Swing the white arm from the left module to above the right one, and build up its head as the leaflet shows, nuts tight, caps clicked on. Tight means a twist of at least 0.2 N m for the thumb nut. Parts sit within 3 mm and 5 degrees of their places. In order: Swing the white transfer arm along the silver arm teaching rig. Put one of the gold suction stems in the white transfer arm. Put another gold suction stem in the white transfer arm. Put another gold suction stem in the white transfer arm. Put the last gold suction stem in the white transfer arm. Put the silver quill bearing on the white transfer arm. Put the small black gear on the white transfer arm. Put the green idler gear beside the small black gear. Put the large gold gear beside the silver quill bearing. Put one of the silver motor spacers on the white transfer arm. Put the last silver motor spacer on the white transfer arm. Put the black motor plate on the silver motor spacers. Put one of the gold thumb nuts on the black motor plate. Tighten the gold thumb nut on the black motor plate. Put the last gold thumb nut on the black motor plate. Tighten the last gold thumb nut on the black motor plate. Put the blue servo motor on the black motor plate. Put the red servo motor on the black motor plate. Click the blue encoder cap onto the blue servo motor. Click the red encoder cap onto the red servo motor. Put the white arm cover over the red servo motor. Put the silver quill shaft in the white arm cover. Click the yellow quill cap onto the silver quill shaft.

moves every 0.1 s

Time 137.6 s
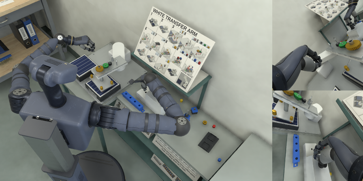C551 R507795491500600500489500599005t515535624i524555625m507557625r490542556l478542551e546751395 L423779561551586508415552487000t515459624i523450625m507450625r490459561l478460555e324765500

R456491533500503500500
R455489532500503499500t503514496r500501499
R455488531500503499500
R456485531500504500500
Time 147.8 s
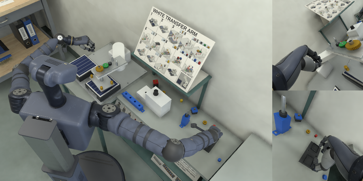C551 R603824415499600501563500577029t516516607i516577608m506544574r490540566l479539560e534735357 L422779560551586508415552487000t515459624i523450625m507450625r490459561l478460555e324765500

R520515493499506499500
R508507497
hold
hold
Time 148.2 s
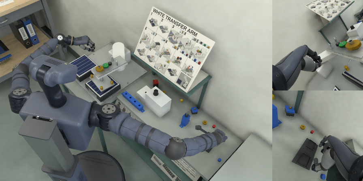C551 R608828413500600500567500574029t516516607i516577608m506544574r490540566l479539560e536738360 L422779561551586508415552487000t515459624i523450625m507450625r490459561l478460555e324765500

hold
R497509504
R494519508
R493524510
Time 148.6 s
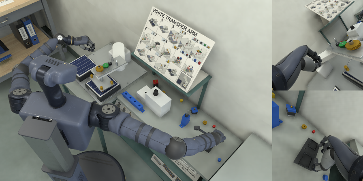C551 R607832415500600500567500574029t516516607i516577608m506544574r490540566l479539560e537739361 L422779560551586508415552487000t515459624i523450625m507450625r490459561l478460555e324765500

R494523508
R496520505
R497515503t500504500i500496500
R499508501t501505500i501495500
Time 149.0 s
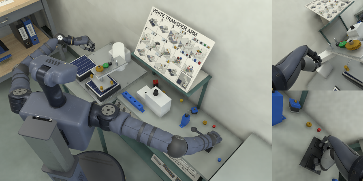C551 R605840417500600500567500574028t516517607i516576607m506544574r490540566l479539560e538743364 L422779561551586508415552487000t515459624i523450625m507450625r490459561l478460555e324765500

R499504500
Rt501504500i500495501
Ri500496501
Rt500501500i500496501
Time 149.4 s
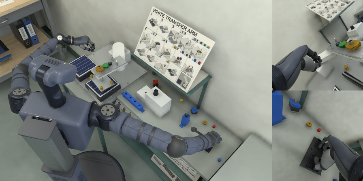C551 R605841418500600500567500574021t516521606i517570607m506544574r490540566l479539560e539743364 L422779560551586508415552487000t515459624i523450625m507450625r490459561l478460555e324765500

Ri500498500
Rt500507498i501492497m500500497r500500498l500500498
Rt501514496i502487495r500500497l501500497
Rt502516496i503485494m500500497
Rt502517494i503483493m500500497r500500497l501501497
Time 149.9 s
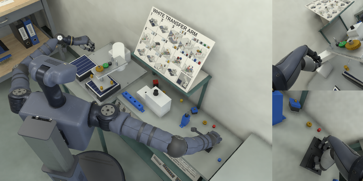C551 R605841417500600500567500574020t517522606i517570607m506544571r490540563l479539557e539743365 L422779560551586508415552487000t515459624i523450625m507450625r490459561l478460555e324765500

R499500500m500500497r500500497
R497487502m500500497l500500498
R495470506500499500500m500500497r500500497l500500498
R492455514500498500500
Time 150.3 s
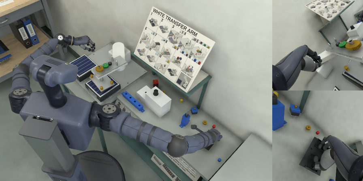C551 R604833419500600500567500575019t517522607i517569608m506544567r490540560l479540554e538738363 L423779560551586508415551487000t515459624i523450625m507450625r490459561l478460555e324765500

R488448520500498500500m500500497r500501497l500501498e496465498
R489447524500497500500e495464501
R489450526501497500500m500500497l500501498e494470500
R482454527501496500500t500517493m500501498r499501499e493476498
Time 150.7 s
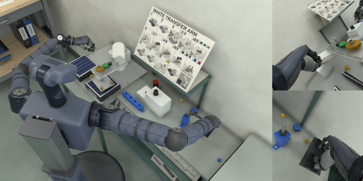C551 R599811430501600500563500577019t517522607i517569608m506544564r490541557l478541552e535724363 L423779561551586508415552487000t515459624i523450625m507450625r490459561l478460555e324765500

R473460527500495500500
R462470526500495500500
R454480525500495501500i503483492r500501499l500501499
R450488524500495501500
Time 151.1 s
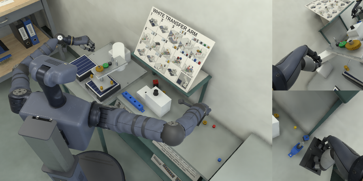C551 R582800441500600499557500582020t517522607i517569608m506545563r490542556l478542551e532712363 L422779561551586508415552487000t515459624i523450625m507450625r490459561l478460555e324765500

R448493523501495500500
R446498521501494500500
R446503520500494501500
R452512518500494501500
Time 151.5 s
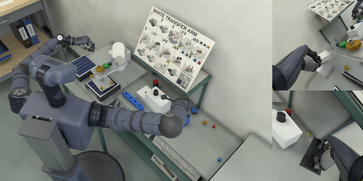C551 R559800450501600499550500587020t517522607i517569608m506545563r490542556l478542551e530704367 L422779561551586508415552487000t515459624i523450625m507450625r490459561l478460555e324765500

R462521517501494501500
R486520520
R505512527500500501500
R495498531500504500500
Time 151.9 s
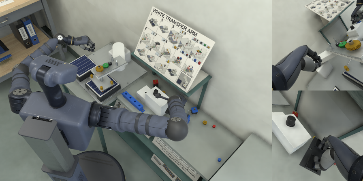C551 R555807460500600500547500588020t517522607i517569608m506545563r490542556l478542551e536715370 L423779560551586508415552487000t515459624i523450625m507450625r490459561l478460555e324765500

R471485532500507500500
R456478529500508499500
R451479525500508499500
R451482523500508500500
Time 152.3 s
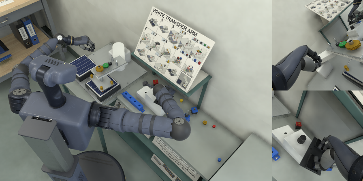C551 R536798473500600500557500582020t517522607i517569608m506545563r490542556l478542551e542726376 L422779560551586508415552487000t515459624i523450625m507450625r490459561l478460555e324765500

R451483522500508500500
R450483521500507500500
R449484519500507500500e506561557
R448484519499507500500e498559571
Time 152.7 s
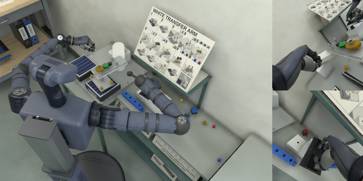C551 R515791482500600501566499575020t517522607i517569608m506545563r490542556l478542551e547748394 L422779560551586508415552487000t515459624i523450625m507450625r490459561l478460555e324765500

R449485519499507500500
R456487517499506500500
R463489514499505500500e484512559
R466490512499504500500e488485550
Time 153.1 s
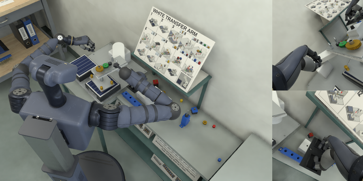C551 R497786489500600500573500569020t517522607i517569608m506545563r490542556l478542551e542763423 L422780561551586508415552487000t515459624i523450625m507450625r490459561l478460555e324765500

R465489512500504500500e490464547
R464489513500505500500e486455547
R463488514500506500500e481455546
R458486517500506500500e471454549 Le500499500
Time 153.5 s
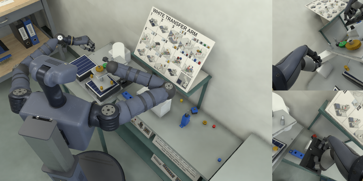C551 R481782495500600500578500563020t517522607i517569608m506545563r490542556l478542551e536746444 L422780561551586508415552487000t515459624i523450625m507450625r490459561l478460555e324765500

R453485520500506500500e461455550
R450484522500507500500e454457547
R449484522500507501500e450456539
R450484524500506501500e447455531
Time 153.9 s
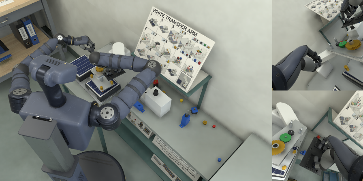C551 R460775505500600500584500554020t517522607i517569608m506545563r490542556l478542551e517727464 L422780561551586508415552486000t515459624i523450625m507450625r490459561l478460555e324765500

R452484526500506500500e445456524
R455484530500506500500e444458517
R460485535500505500500e445463511
R476489543e459477506
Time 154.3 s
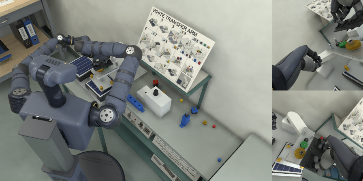C551 R442769519501600499588500547020t517522607i517569608m506545563r490542556l478542551e493709472 L422779561551586508415552487000t515459624i523450625m507450625r490459561l478460555e324765500

R496494548501498501500e478495505
R519502546501495501500e501507503
R537509539500493501500e517511500
R543514530501493500500
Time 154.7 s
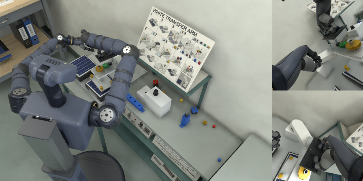C551 R451771538500600499585500553020t517522607i517569608m506545563r490542556l478542551e490710474 L422779561551586508415552487000t515459624i523450625m507450625r490459561l478460555e324765500

R540517522501493500500
R526516512
R512513504500498500500
R503507500
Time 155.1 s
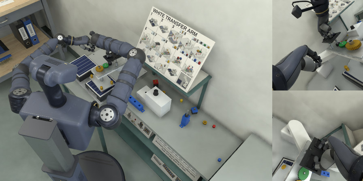C551 R460777542500600499582500558020t517522607i517569608m506545563r490542556l478542551e497715473 L422779561551586508415552487000t515459624i523450625m507450625r490459561l478460555e324765500

hold
hold
hold
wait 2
R500501499502499502500
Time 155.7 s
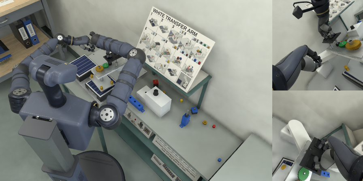C551 R460777542500600500582500558020t517522607i517569608m506545563r490542556l478542551e498715473 L422779561551586508415552487000t515459624i523450625m507450625r490459561l478460555e324765500

R501502499504498503500
R501502499504498504500
R501502499503498504500
R500502500
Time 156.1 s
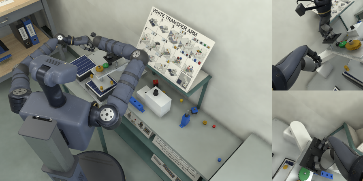C551 R460778542495600505580501560020t517522607i517569608m506545563r490542556l478542551e502716471 L422779561551586508415552487000t515459624i523450625m507450625r490459561l478460555e324765500

R500502500
hold
R500501499
R500502499501500500500
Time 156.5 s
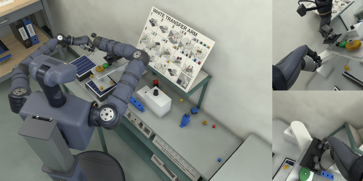C551 R460779542494600505580501560020t517522607i517569608m506545563r490542556l478542551e502716471 L422779561551586508415552487000t515459624i523450625m507450625r490459561l478460555e324765500

R500502500
R500502500
R500501500t499517493r500501500
hold
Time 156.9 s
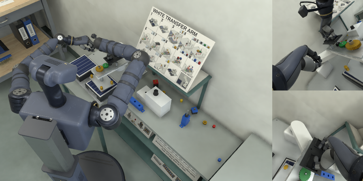C551 R460780542494600506580501560020t517522607i517569608m506545563r490542556l478542551e502717471 L422779561551586508415552487000t515459624i523450625m507450625r490459561l478460555e324765500

hold
R501506499
R501513499499500500500e499504502
R501513500e498503502
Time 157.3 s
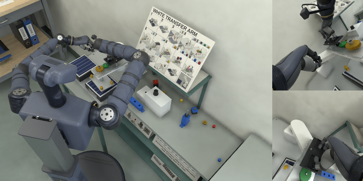C551 R460783542494600506580501560020t516522607i517569608m506545563r490543556l478542551e502718471 L422779561551586508415552487000t515459624i523450625m507450625r490459561l478460555e324765500

R501509500
hold
hold
hold
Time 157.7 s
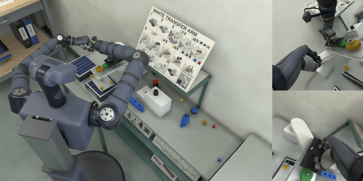C551 R460785542494600505580501560020t516522607i517569608m506545563r490543556l478542551e502719472 L422779561551586508415552487000t515459624i523450625m507450625r490459561l478460555e324765500

hold
R500501500t500513495i503487494
Rt500505499i501495499
Rt500499500i500501500
R500499500t499498500i499502500
R500487500t499496500i499504500
R500474500t498495500i499505500
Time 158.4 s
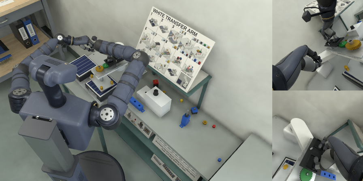C551 R460783542494600505580501560023t516520607i517571608m506545563r490543556l478542551e502718471 L422780561551586508415552487000t515459624i523450625m507450625r490459561l478460555e324765500

R500468500t499497500i499505500m500499505r500498503l500498503
R500470499t501499500m500498507r500497504l500499503
R500482500m500498508r500499505l500499504
Rm500500506r500499503
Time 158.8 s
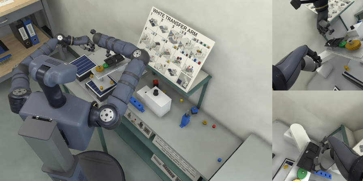C551 R460772542494600505580501560027t516517607i516576608m506543570r490541560l478541554e502713470 L422779560551586508415552487000t515459624i523450625m507450625r490459561l478460555e324765500

R500500500l501498504
Rm500501502r500500502
Rr500500502l501499503
Rt500500499m500500501r500500502
Rt500500501i500501502m500500501
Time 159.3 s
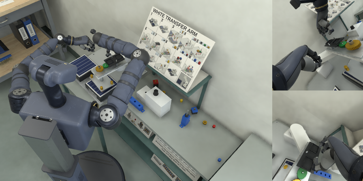C551 R460772542494600505580501560028t516517607i516576608m506544574r490540563l479539558e502713470 L422779561551586508415552487000t515459624i523450625m507450625r490459561l478460555e324765500

Rt501496508i500507510m499501512
Rt501486515i502518516m499513534r500500501
Rt498477515i505524513m499544547l500500501
Rt499476507i507519505m501557536r500500502
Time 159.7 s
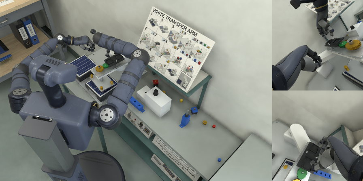C551 R460772542494600505580501560059t517503622i518596624m505557610r490540565l479539559e502713470 L422779561551586508415552487000t515459624i523450625m507450625r490459561l478460555e324765500

Rt500485501m501547515
Rt499493499i503503500m501524502
hold
hold
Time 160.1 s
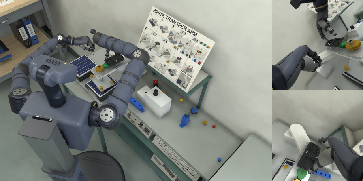C551 R460772542494600505580501560096t515488623i523606624m506605626r490540566l479539559e502713470 L422779561551586508415552487000t515459624i523450625m507450625r490459561l478460555e324765500

R508501487501497500500t500509501i500487501m500491499e514495490
R517504473501494500500t500514501i500485501m500489499
R525510462501492501500t500515501i500487500m500489500
R528517458501491501500t500513500i500489500m500488500
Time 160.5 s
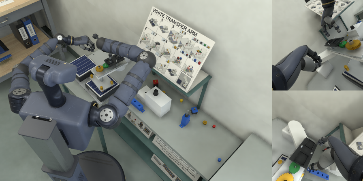C551 R466774532494600506575501566077t515501624i523591625m506595625r490540566l479539559e513713462 L422779561551586508415552487000t515459624i523450625m507450625r490459561l478460555e324765500

R530521459500491501500t500513500i500488500m500488500
R531522461500490501500t500513500i500488500m500488500e542512461
R534524465500488501500t500512500i500488500m500488500e542516455
R537524468500486501500t500509500i500495500m500489500e540521450
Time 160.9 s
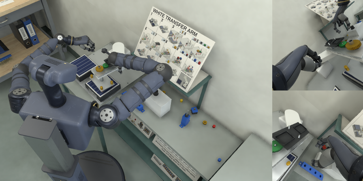C551 R479784516492599506564501577046t515516624i523576625m506580625r490540566l479539559e531718445 L422779561551586508415552487000t515459624i523450625m507450625r490459561l478460555e324765500

R541524472500485501500t500502500i500496500m500495500e537523444
R542521475501485501500t500502500m500496500e531525441
R537516478501487501500t500502500i500497500e523521444
R530511482500490500500t501512498i500493499m500494499r500500498l500500498
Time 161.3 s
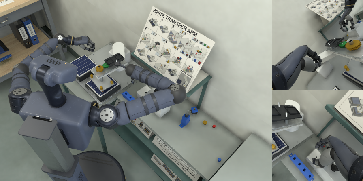C551 R496793504489599505546501589036t515521624i523572625m506572625r490540566l479539559e544728421 L423779560551586508415552487000t515459624i523450625m507450625r490459561l478460555e324765500

R517505490500494500500t500503500i500498500m500498500r499500500l501500500
Rt500498500i500502500m500501500r500500501
Rr500500501l500500501
hold
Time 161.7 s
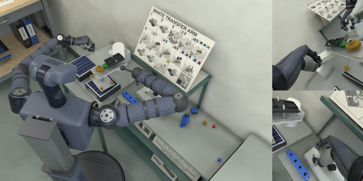C551 R501794502489599505541501591033t515523624i523571625m506571625r490540566l479539559e546731414 L422779561551586508415552487000t515459624i523450625m507450625r490459561l478460555e324765500

hold
Re500508501
Re501515500
Re502518498
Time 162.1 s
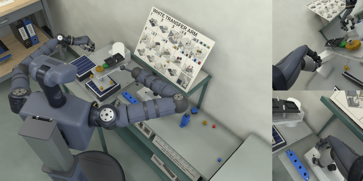C551 R500794502489599504541501591035t515522624i523572625m506572625r490540566l478539560e546734414 L422779560551586508415552487000t515459624i523450625m507450625r490459561l478460555e324765500

Re501518499
Re501517499
R500500500e501515500
Re500516499 Le500500500
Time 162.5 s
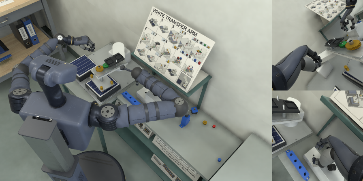C551 R501794502489599504541501591035t515522624i523572625m506572625r490540566l478539560e547741413 L422779561551586508415552487000t515459624i523450625m507450625r490459561l478460555e324765500

Re499517499
Re499515500
Re499517499
Re499517499
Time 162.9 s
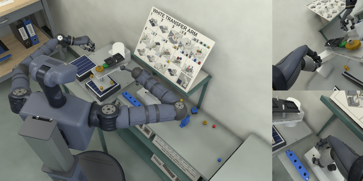C551 R501794502489599505541501591035t515522624i523572625m506572625r490540566l478539560e546748413 L422780560551586508415552487000t515459624i523450625m507450625r490459561l478460555e324765500

Re498517500
Re498518500
Re497517501
Re496519501
